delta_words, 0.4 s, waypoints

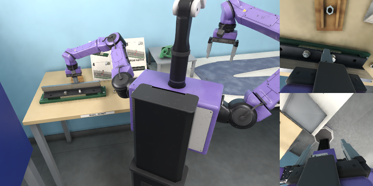R 372 359 833, 0 100 0, 91 0 -42, 94. L -437 667 1099, 0 100 0, 98 0 19, 0. Base. Camera 1527, -1 56 83, 100 1 0

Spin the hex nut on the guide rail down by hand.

R right 0 L right 6 near 2 tipaway 0 B500500500
